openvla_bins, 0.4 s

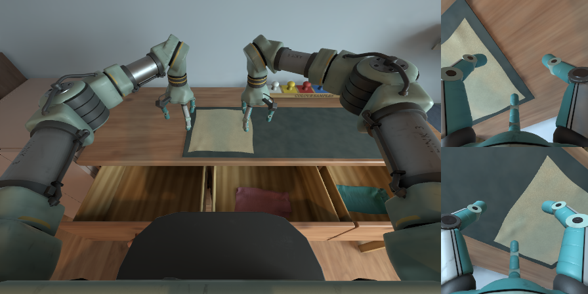R 126 -108 660, 7 64 77, -100 2 8, 98, tips 0 -57 147, 50 28 147, -49 28 147. L -150 -116 669, -8 63 77, -100 -8 -4, 99, tips 0 58 146, 50 -28 146, -49 -28 146. Base. Head 0 50. Camera 1393, 0 -63 -77

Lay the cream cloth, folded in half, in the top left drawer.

130 129 159 128 129 128 177 128 128 128 128 128 128 128 128 128 148 129 158 128 127 129 177 128 128 128 128 128 128 128 128 128 128 128 128 128 128
